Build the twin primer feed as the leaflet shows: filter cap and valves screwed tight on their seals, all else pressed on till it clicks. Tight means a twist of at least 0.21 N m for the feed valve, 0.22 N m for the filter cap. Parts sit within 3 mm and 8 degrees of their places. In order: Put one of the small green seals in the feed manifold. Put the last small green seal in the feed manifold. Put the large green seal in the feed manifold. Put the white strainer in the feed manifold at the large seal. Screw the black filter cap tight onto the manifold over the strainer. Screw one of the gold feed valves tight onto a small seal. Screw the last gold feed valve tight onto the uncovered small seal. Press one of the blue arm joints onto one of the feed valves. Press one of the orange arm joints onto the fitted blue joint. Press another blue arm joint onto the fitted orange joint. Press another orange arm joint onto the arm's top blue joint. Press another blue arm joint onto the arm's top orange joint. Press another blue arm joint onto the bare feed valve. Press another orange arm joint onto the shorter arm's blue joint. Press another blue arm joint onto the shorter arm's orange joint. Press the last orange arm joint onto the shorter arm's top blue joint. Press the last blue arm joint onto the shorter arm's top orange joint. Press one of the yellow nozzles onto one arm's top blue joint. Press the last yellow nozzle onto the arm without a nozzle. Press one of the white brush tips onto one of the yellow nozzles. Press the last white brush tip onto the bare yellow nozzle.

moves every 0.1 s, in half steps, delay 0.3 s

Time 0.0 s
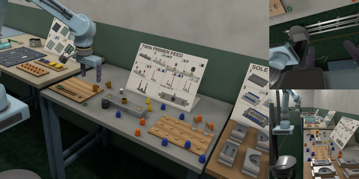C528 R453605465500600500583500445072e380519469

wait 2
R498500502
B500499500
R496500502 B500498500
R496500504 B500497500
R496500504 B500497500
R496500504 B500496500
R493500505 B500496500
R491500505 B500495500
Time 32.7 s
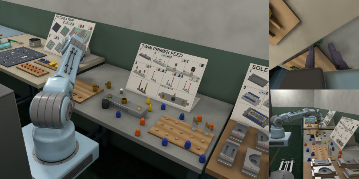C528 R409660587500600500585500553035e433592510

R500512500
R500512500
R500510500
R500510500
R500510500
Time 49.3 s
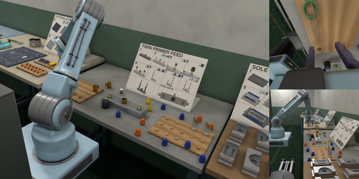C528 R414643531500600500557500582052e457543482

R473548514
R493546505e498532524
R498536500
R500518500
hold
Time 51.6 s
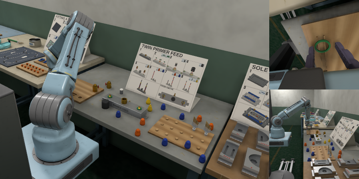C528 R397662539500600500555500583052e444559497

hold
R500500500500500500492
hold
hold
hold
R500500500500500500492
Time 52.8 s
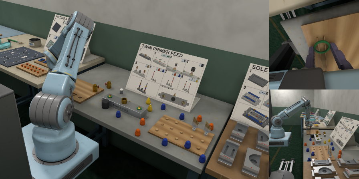C528 R397662539500600500555500583040e444559497

hold
R500488500
R500472500
R500456500
R502446498
R517438493
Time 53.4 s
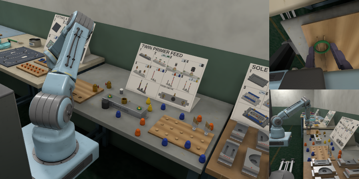C528 R397662539500600500555500583040e444559496

R533440485
R554460477
R571486468
R579498467e557478467
R579500465
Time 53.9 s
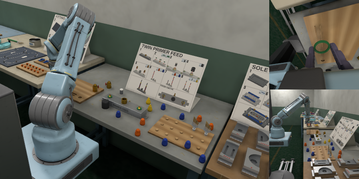C528 R401647537500600501555499583040e448549489

R579502467
R577500467
R577498467
R577500467
R577500467
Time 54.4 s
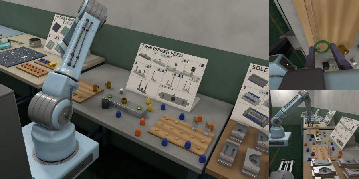C528 R422645528500600500555500583040e462542479

R579502465498500500500
R579500465e546492456
R579500467
R581498465
R581498465
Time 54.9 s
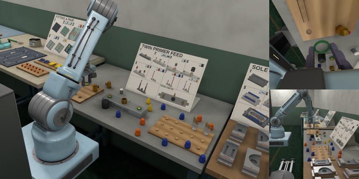C528 R443645519500600500555500583040e473537468

R581498465
R579500465
R577500467
R577500467
R579500467e538504455
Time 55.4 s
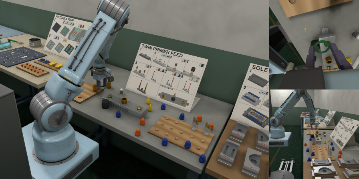C528 R467645509500600500555500583040e485535453

R577502467
R567510472
R552516477
R531524487
R510526497
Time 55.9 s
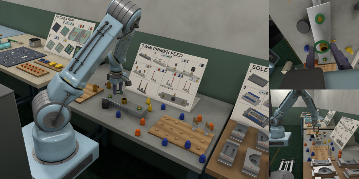C528 R488645500500600500555500583040e495536443

R500518502
hold
hold
R500500500
hold
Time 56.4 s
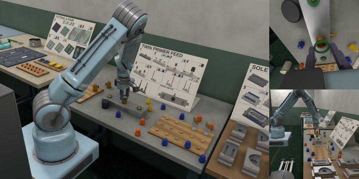C528 R494650498500600500555500583040e497539443

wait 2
R500502500
R500506500
R500508500
R500508500
R500508500
R500506498
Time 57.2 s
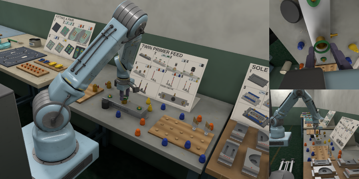C528 R494651498500600500555500583040e497539444

R500506498
R500506500
R500500500
hold
hold
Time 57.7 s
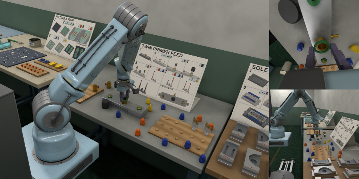C528 R494653498500600500555500583040e498540445

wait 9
R502498500
hold
hold
hold
R500502500
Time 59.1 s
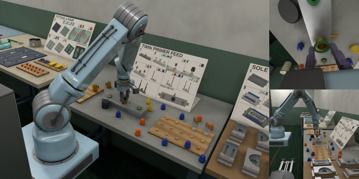C528 R494652498500600500555500583040e498540444

R500504500
R500506500
R500506500
R500500500
hold
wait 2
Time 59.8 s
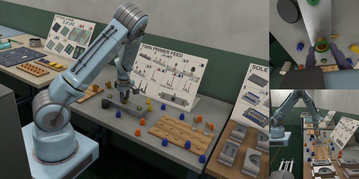C528 R494653498500600500555500583040e498540445

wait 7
R500500502
R498500502
hold
hold
hold
hold
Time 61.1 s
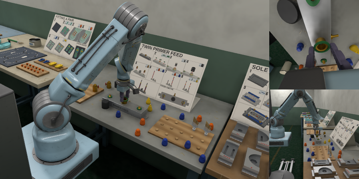C528 R494653498500600500555500583040e498540445

R500502500
R500504500
R500506500
R500506500
R500506500
R500506500
R500504500
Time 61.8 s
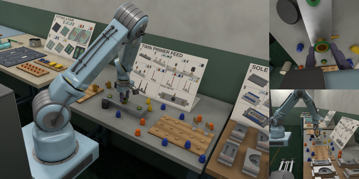C528 R494654498500600500555500583040e498541446

R500504500
R500506500
R500506500
R500504500
R498504500
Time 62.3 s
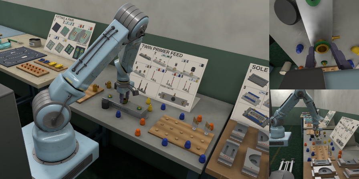C528 R494655498500600500555500583040e499541446

R498506500
R500506500
R502506500
hold
R500504500
